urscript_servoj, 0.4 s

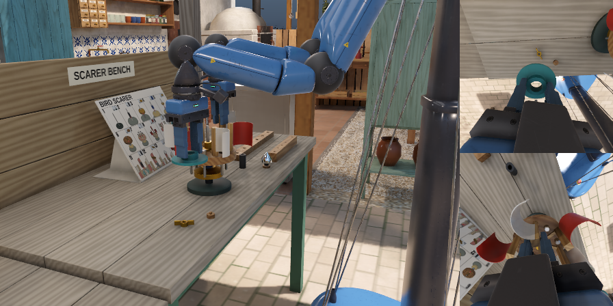R joints -28 28 74 0 -104 147, 534 28 209, -2 -2 -100, -88 48 1, 19. L joints 19 20 86 0 -106 -44, 530 370 205, 0 0 -100, -42 -91 0, 40. Torso joints 838. Base. Camera 241 1270 464, 20 -94 -27, -98 -20 -2
servoj([-0.4960, 0.4907, 1.2978, -0.0066, -1.8174, 2.5603]) # right
rq_move(204) # right
servoj([0.3309, 0.3528, 1.5032, 0.0018, -1.8561, -0.7692]) # left
rq_move(147) # left
set_torso([0.838])
set_base([0.000, 0.000, 0.0000])

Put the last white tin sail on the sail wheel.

servoj([-0.4963, 0.4844, 1.2812, -0.0070, -1.7934, 2.5605]) # right
rq_move(233) # right
servoj([0.3308, 0.3525, 1.5042, 0.0019, -1.8567, -0.7692]) # left
rq_move(175) # left
set_base([0.000, 0.000, -0.0002])
